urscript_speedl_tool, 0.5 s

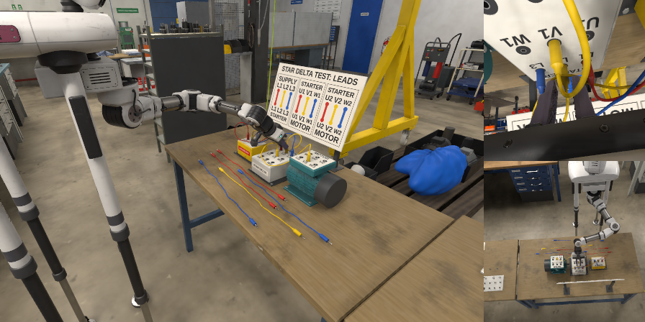R 180 486 1055, 56 74 37, -56 2 83, 21. Base. Camera 610, 0 47 88, 100 1 0

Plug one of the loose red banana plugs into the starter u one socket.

speedl(in_tool([-0.016, 0.018, -0.183, -0.01, 0.06, 0.09]), a=5)
rq_move(207)
set_base([0.000, 0.000, 0.000])
